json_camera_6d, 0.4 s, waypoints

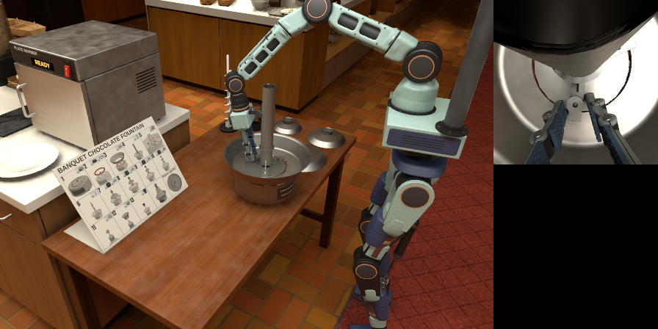R 18 -43 1507, 21 85 48, -24 52 -82, 31. Base. Camera 923, 1 -84 -54
{"arm": {"position": [0.018, -0.043, 1.507], "rotation": [0.947, -0.053, -0.318, -0.245, 0.525, -0.815], "gripper": 0.031}, "base": [0.000, 0.000, 0.000]}

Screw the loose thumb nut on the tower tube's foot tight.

{"arm": {"position": [0.018, -0.043, 1.507], "rotation": [0.947, -0.052, -0.318, -0.246, 0.525, -0.815], "gripper": 0.016}, "base": [0.000, 0.000, 0.000]}
